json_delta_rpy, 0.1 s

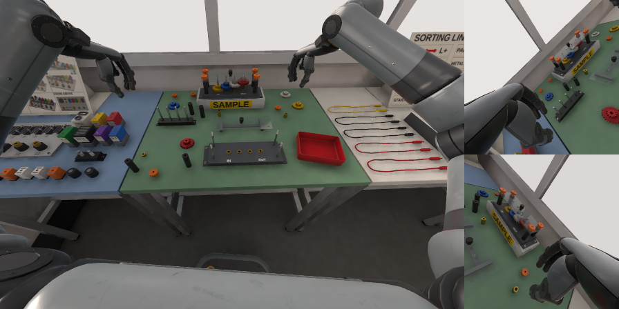R 714 -203 975, -1 0 -100, 89 46 -1, 34, tips 17 18 124, 25 68 125, 6 69 125, -13 40 67. L 552 351 1013, -1 0 -100, -99 13 1, 28, tips 17 -21 124, 25 -65 125, 6 -66 125, -13 -40 67. Base. Camera 126 4 1250, 62 4 -78, 6 -100 0

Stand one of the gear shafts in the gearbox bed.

{"right": {"position": {"x": 0.1, "y": 0.1, "z": -14.1}, "rotation": {"roll": 0.0, "pitch": 0.0, "yaw": 0.2}, "grip": 0.24, "index": {"index_x": -0.2, "index_y": -1.1, "index_z": -0.5}}, "left": {"position": {"x": 9.4, "y": -1.6, "z": -6.3}, "rotation": {"roll": -0.3, "pitch": -0.1, "yaw": -1.2}, "grip": 0.17, "index": {"index_x": 0.0, "index_y": 2.9, "index_z": -0.4}, "middle": {"middle_x": 0.0, "middle_y": 2.5, "middle_z": -0.4}}}
